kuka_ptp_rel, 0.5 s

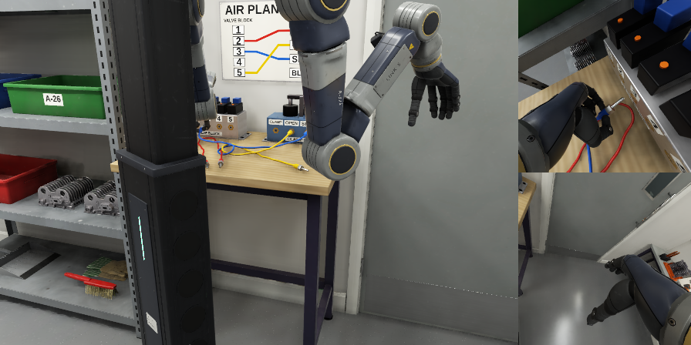R joints 9 15 10 126 9 -106 -14, 417 -267 1071, 0 0 -100, 100 0 0, 96, tips 15 -12 123, 21 106 124, 4 106 125, -13 107 122, -28 104 102. L joints 42 30 11 64 -22 -73 76, 393 621 878, 34 -8 -94, 48 -84 25, 3, tips 18 -33 106, 18 -59 108, 7 -45 63, -10 -43 56, -22 -42 51. Torso joints 707. Base. Camera -486 -710 1276, 62 70 -34, 75 -67 -1

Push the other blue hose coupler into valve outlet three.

L: PTP_REL {A1 0.49, A2 4.51, A3 -1.12, A4 -6.64, A5 -0.84, A6 -1.15, A7 -3.45}
L: GRIP(0.0)
